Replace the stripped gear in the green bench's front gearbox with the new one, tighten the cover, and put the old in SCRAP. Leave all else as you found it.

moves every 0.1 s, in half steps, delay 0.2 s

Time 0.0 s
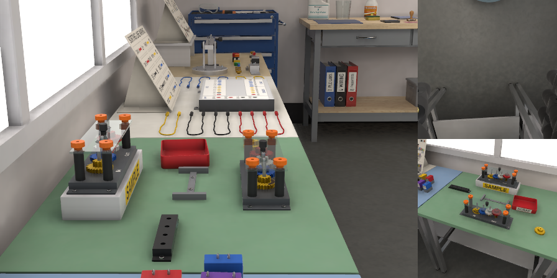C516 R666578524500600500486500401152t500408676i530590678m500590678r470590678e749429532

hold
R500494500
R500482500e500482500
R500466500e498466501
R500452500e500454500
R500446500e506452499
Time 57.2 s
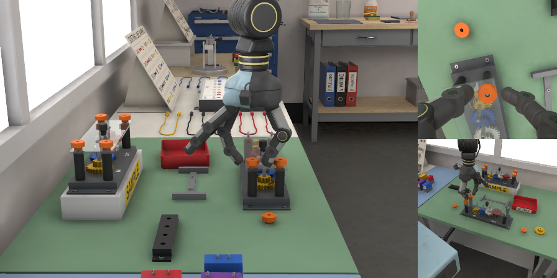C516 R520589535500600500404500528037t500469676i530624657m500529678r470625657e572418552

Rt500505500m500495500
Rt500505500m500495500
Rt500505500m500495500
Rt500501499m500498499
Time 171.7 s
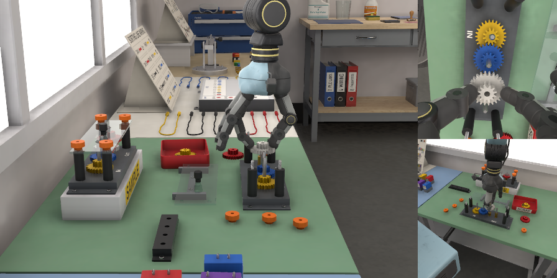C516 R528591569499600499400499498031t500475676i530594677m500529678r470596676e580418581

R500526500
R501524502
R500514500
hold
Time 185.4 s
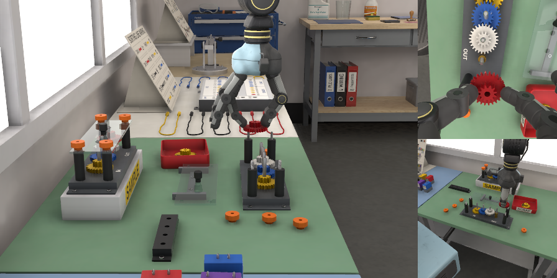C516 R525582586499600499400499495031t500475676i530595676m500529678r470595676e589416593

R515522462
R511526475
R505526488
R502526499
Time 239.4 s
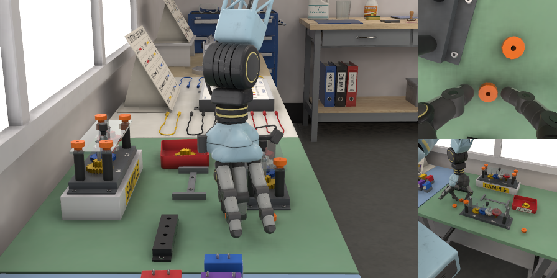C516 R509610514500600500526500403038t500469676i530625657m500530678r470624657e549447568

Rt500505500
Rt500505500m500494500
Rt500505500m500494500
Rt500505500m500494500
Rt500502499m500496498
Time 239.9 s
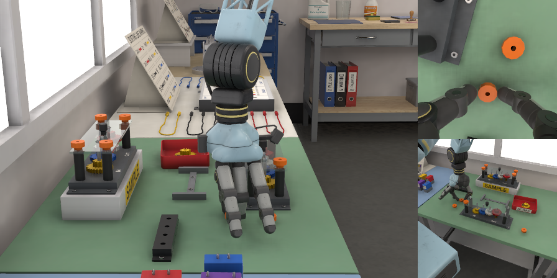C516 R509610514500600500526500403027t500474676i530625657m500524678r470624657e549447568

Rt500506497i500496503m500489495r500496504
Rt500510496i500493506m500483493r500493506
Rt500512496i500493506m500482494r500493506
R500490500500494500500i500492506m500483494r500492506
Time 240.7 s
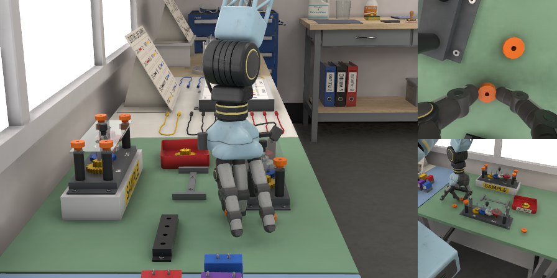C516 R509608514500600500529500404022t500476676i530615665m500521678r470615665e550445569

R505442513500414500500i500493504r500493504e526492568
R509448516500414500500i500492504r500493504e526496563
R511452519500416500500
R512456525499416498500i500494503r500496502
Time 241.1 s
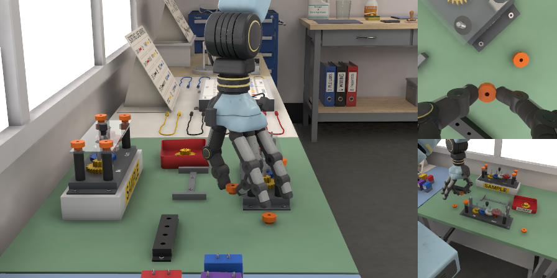C516 R509596515500600500569501427022t500476676i530606671m500521678r470606671e556442581

R514462529499416498500i500494502r500497501
R517468534500416500500
R519470538500416500500r500497501e531508563
R523476545500416500500r500496501e534512568
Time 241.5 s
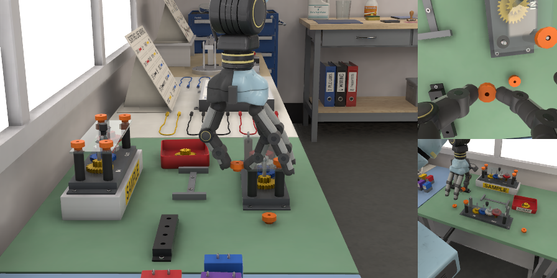C516 R512586520500600500598500481022t500476676i530598675m500521678r470600674e562441593

R524482551500418500500e536516572
R526488550500424500500
R523492545502440499500
R517498534502462499500
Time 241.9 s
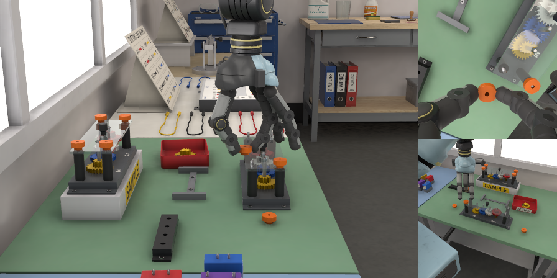C516 R516580530499600500588500547022t500476676i530594676m500521678r470594676e569443607

R509500516500482500500
R502500503
hold
hold
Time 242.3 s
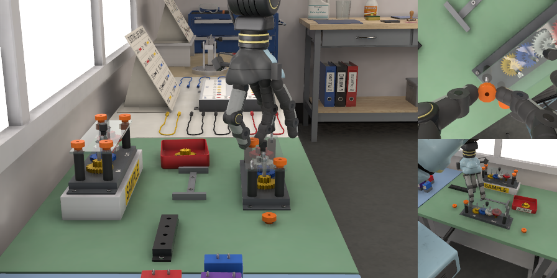C516 R520579536499600500570500572022t500476676i530594676m500521678r470594676e574444615

R502518499
R502534499
R501538497
R502530499
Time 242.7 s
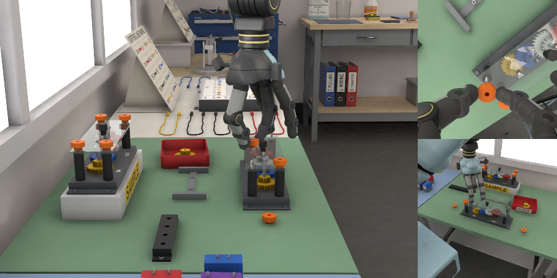C516 R520579536499600500569500572022t500476676i530594676m500521678r470594676e573444614

R502524499
R500520500
R500512500
hold
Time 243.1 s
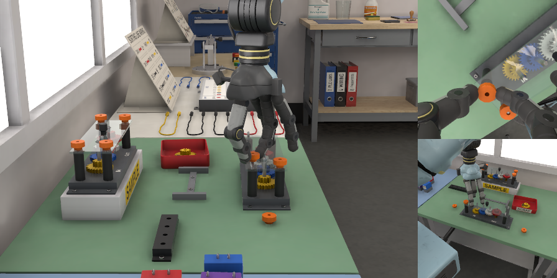C516 R520587536500600500569500572022t500476676i530594676m500521678r470594676e570448614

hold
hold
R500500500499536498500e499496494
R500500500499572498500
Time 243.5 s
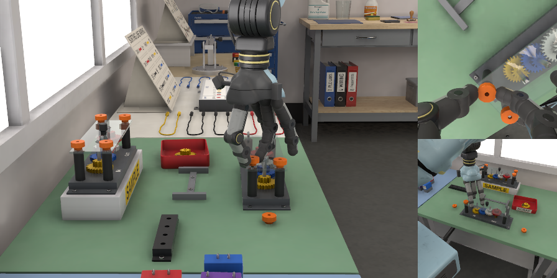C516 R520589536500600500569500572022t500476676i530594676m500521678r470594676e569449613

R500500500500588500500e501472472
R502500499500588500500
R500500500500588500500
R500500500502590499500e500470463
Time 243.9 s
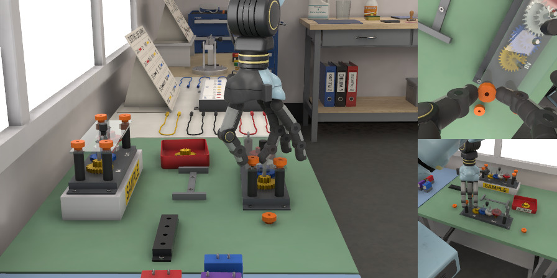C516 R520589536500600500592500539022t500476676i530594676m500521678r470594676e569445610

R500500500502592499500
R500500500500592500500
R502500499500592500500
R500500500500594500500
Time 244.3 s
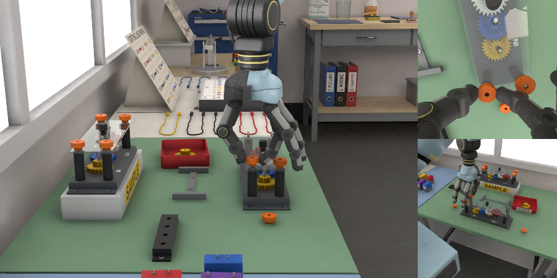C516 R520589536500600500594500466022t500476676i530594676m500521678r470594676e569439602

R500500500500594500500e502472458
R500500500500596500500
R500500500500596500500
R500500500500584500500
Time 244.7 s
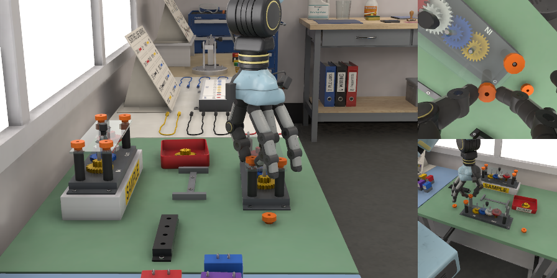C516 R520589536500600500552500415021t500476676i530594676m500521678r470594676e570432593

R500500500500548500500
R500500500500516500500
hold
hold
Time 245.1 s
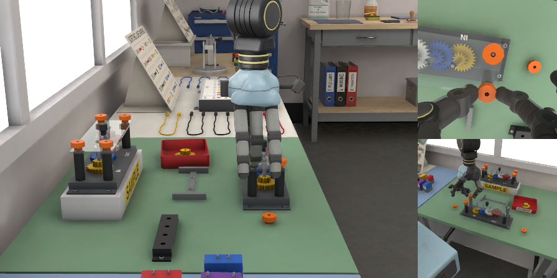C516 R520589536500600500507500400022t500476676i530594676m500521678r470594676e570427584

R503500498500500500500t500508497m500489496
R508500493t500502499m500497499
R516500484t500499500m500501500
R528498475
R533498468t500502499m500502500
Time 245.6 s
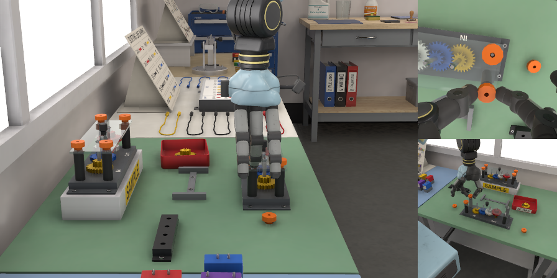C516 R520589536500600500506500400023t500475676i530594676m500520678r470594676e570427584

R527500462t500504499m500502500
R509500458t500503498i500504498m500505500r500504498e490504483
R488500458t500501498i500513493m500506500r500514493
R473500465i500522488r500517491
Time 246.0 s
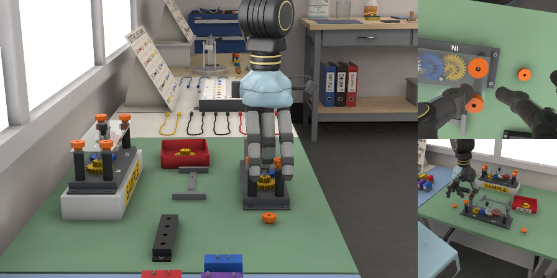C516 R526589531500600500506500400030t500469677i530594676m500522678r470594676e571425579

R460500474r500520488
R449498487500498500500t500497500i500512492r500514491
R450500505t500495501i500510492r500511492
R464502525t500495502r500508494
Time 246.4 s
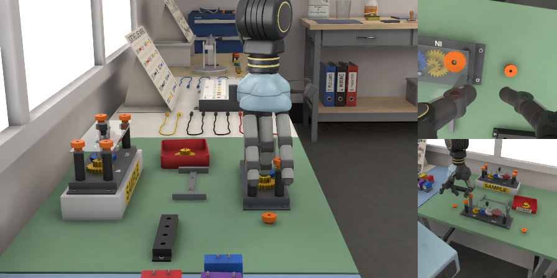C516 R522589523500600500505500400031t500473674i530614666m500527678r470611667e567427576

R479500539t500495502i500506495
R501500543t500497502r500503497
R518500540t500496502
R532500528t500496501i500501499
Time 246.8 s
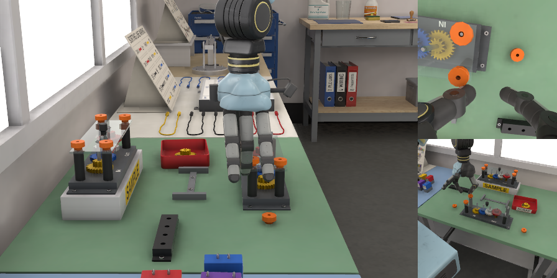C516 R514589527500600500506500400033t500472675i530623658m500528678r470624658e565430580

R539500517t500497501
R540500503
R537500493t500502499
R533500481t500504499
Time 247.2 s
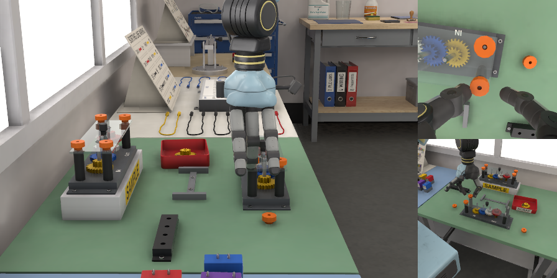C516 R519589533500600500506500400039t500465677i530624657m500528678r470624657e569428583

R527500471t500505499
R509500463t500506499
R491500459t500507499e483510486
R473500465
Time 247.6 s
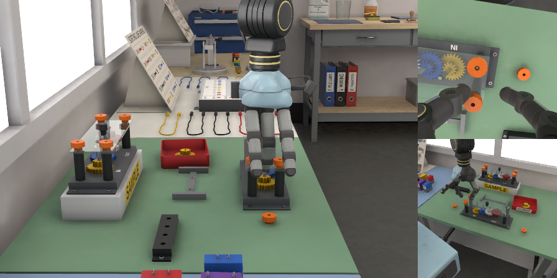C516 R526589530500600500506500400040t500465677i530624657m500528678r470624657e571425579

R460500474t500506498
R443500484
R445500503
R464500525t500498500
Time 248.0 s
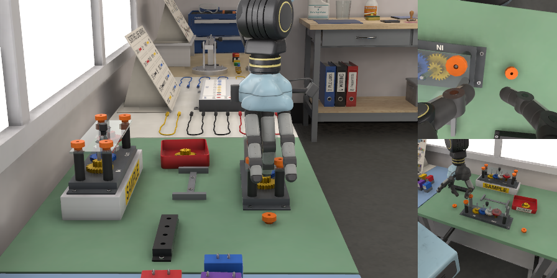C516 R525589524501600501504501400034t500470676i530624657m500528678r470624657e567427576

R479498537t500497501
R499500539t500496501
R517500539t500495502
R532500528t500495502
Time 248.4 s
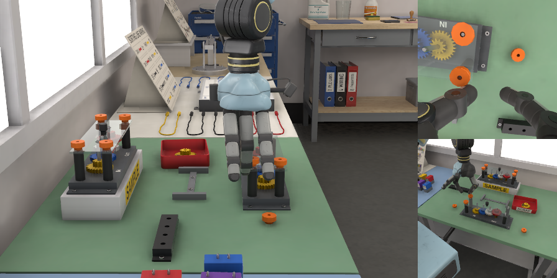C516 R514589527500600500506500400030t500474674i530624657m500528678r470624657e565430580

R542502518t500495502
R543502503
R539500492
R534500479t500503499
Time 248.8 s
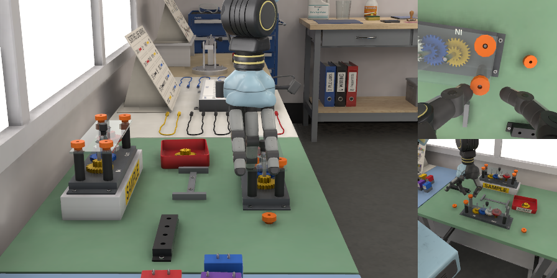C516 R519589533500600500506500400038t500466677i530624657m500528678r470624657e569428583

R528500468t500505499
R511498462t500506498
R491498459t500507498
R473500465t500508498e480516493
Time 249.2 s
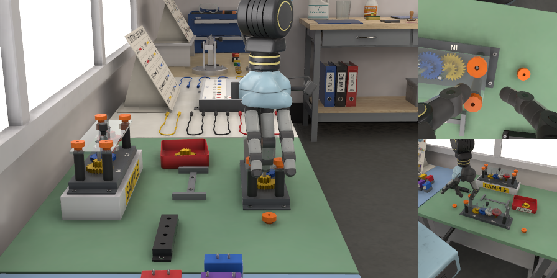C516 R526589530500600500506500400040t500464677i530624657m500528678r470624657e570425579

R462500473
R443500484t500506499
R446500502
R464500522t500498500
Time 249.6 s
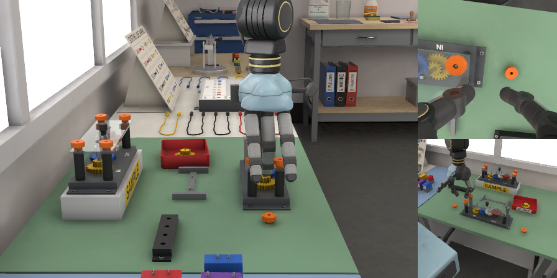C516 R523589523500600501504501400032t500473675i530625657m500528678r470624657e567427576

R479498537t500497501
R500500541t500497501
R517500539t500496501
R532500528t500495501
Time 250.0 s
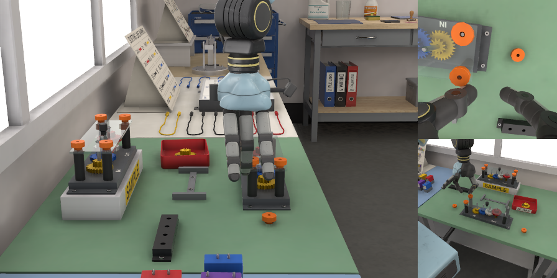C516 R514589527501600500506500400031t500473675i530625657m500528678r470624657e565430580

R541502516t500495501
R542502502
R539502492t500501500
R535500480t500503500
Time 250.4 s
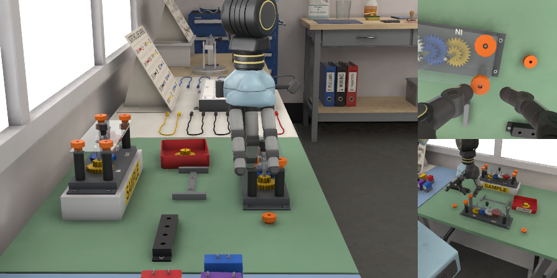C516 R519588533500600500507500400038t500467676i530625657m500528678r470624657e569428583

R528500468t500505499
R511500462t500506499e490502483
R491500459t500507499
R473500465t500508499
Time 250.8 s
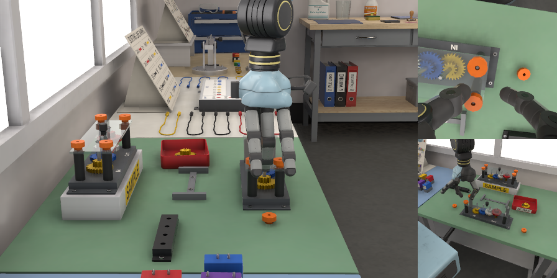C516 R526589530500600501506501400040t500465677i530625657m500528678r470624657e571425579

R458500471t500507499
R446500485
R449502503
R464500522t500497500
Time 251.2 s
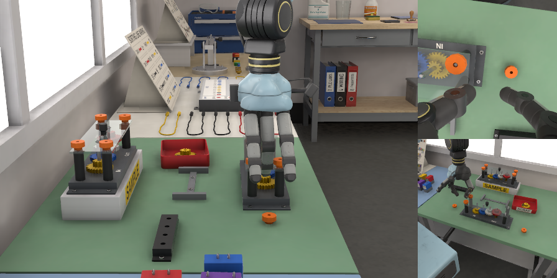C516 R523589523500600501505501400031t500474675i530625657m500528678r470624657e567427576

R478498535t500496500
R500498541
R518500540t500496501
R531500526t500496501
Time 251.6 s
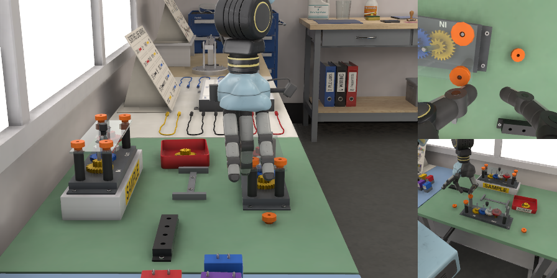C516 R515589526501600501506500400031t500473675i530625657m500528678r470624657e565430580

R538502515t500496501
R528502505
R513502499t500501500
Rt500503500
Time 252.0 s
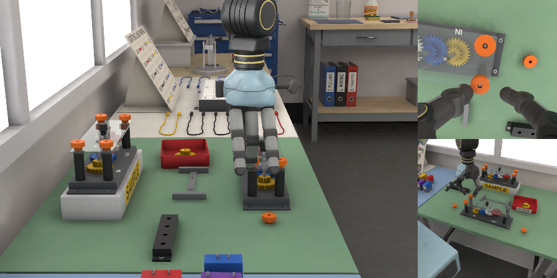C516 R518588533500600500506500400037t500467676i530625657m500528678r470624657e569428583

hold
R505500497t500504500
R515502494t500505499
R528504489
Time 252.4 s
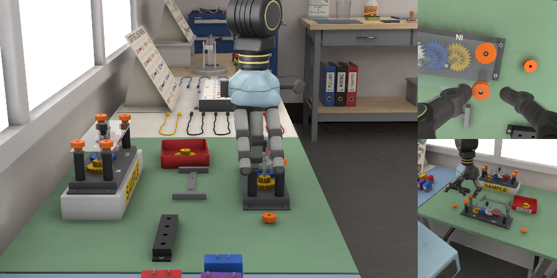C516 R520589534500600501506501400038t500466677i530625657m500528678r470624657e569427583

R534504479t500506499
R528502468t500507499
R510500460e491502484
R491500459t500507498e483510486
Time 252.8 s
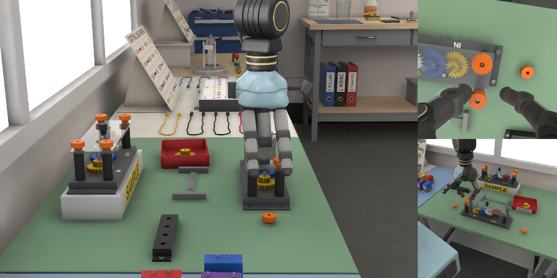C516 R524589532500600501506501400038t500466677i530625657m500528678r470624657e570426580

R472500463t500507498
R461500471
R448498485
R456500504t500497500
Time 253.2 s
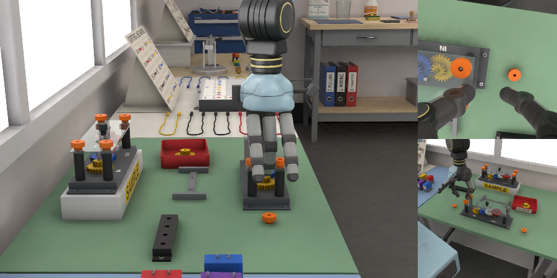C516 R525589525501600501505501400032t500473675i530625657m500528678r470624657e568427577

R467498523t500496501
R479500537t500496501
R498500542t500497501
R517500539t500496501
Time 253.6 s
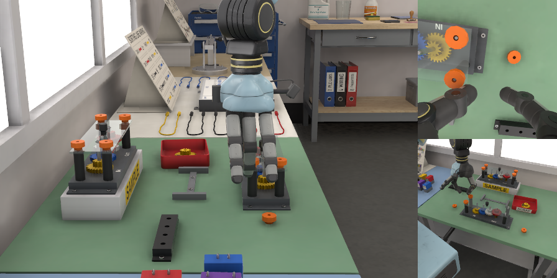C516 R515589525500600501506501400032t500473675i530625657m500528678r470624657e565430579

R532500528t500495501
R538502518500498500500t500496501
R528504517500488500500
R512504518500472500500
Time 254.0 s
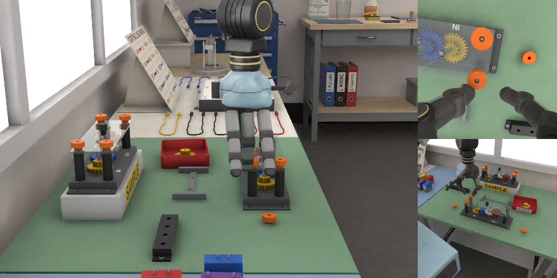C516 R517589533500600500507500400036t500469676i530625657m500528678r470624657e568429583

R502502515499444498500t500502500e502520545
R499500507500418500500t500502500e499528556
R499498503500406500500
R502496499500406500500
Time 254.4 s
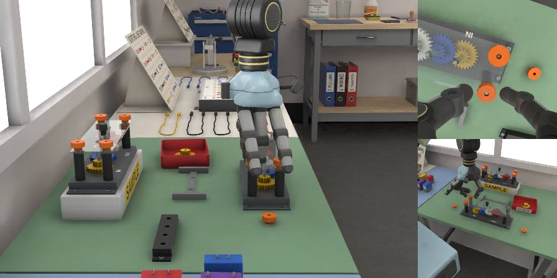C516 R520589536500600500528500404037t500468676i530625657m500528678r470624657e570429588

R502498499500406500500
R500500500500406500500
R499504498500408500500e497536543
R500504500500410500500
